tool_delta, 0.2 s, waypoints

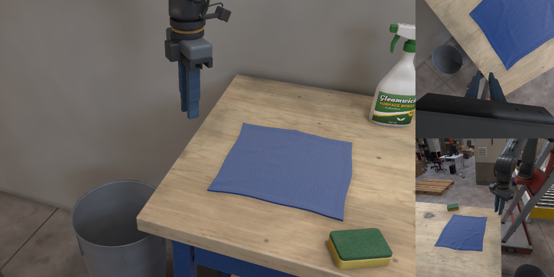R -36 470 802, 1 100 -3, 43 -3 -90, 24. Camera 1512, 0 56 83, 100 -1 0

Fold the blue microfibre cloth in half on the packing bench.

R531506520499501482500
